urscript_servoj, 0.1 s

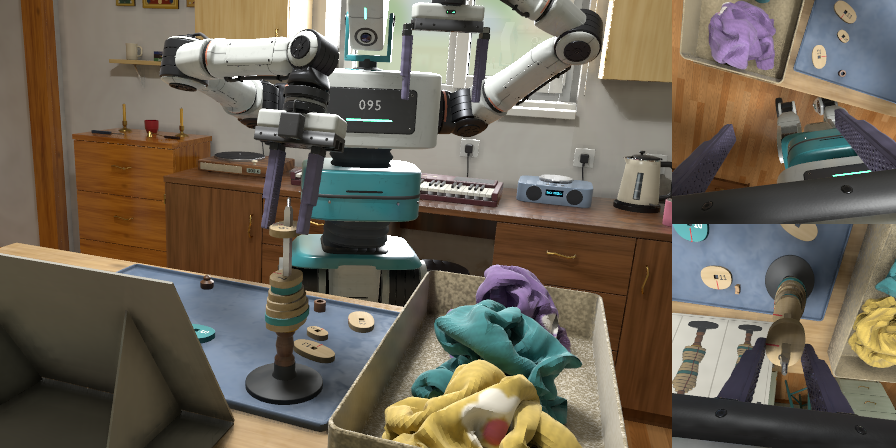R joints 109 26 -98 77 -92 89 76, 601 -176 273, 28 -14 -95, 44 90 0, 46. L joints 127 31 -70 105 -45 115 -90, 281 120 454, 0 0 -100, 0 -100 0, 128. Torso joints 401. Base. Camera 1514 -179 514, -96 8 -25, 7 100 4
servoj([1.8942, 0.4525, -1.7161, 1.3480, -1.5979, 1.5595, 1.3313]) # right
rq_move(163) # right
servoj([2.2106, 0.5485, -1.2169, 1.8326, -0.7884, 2.0018, -1.5726]) # left
rq_move(0) # left
set_torso([0.401])
set_base([0.000, 0.000, 0.0000])

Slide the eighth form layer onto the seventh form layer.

servoj([1.8791, 0.4612, -1.7537, 1.3734, -1.5990, 1.5135, 1.3513]) # right
rq_move(179) # right
servoj([2.2131, 0.5474, -1.2160, 1.8282, -0.7866, 2.0048, -1.5732]) # left
set_torso([0.400])
set_base([0.000, 0.000, -0.0001])
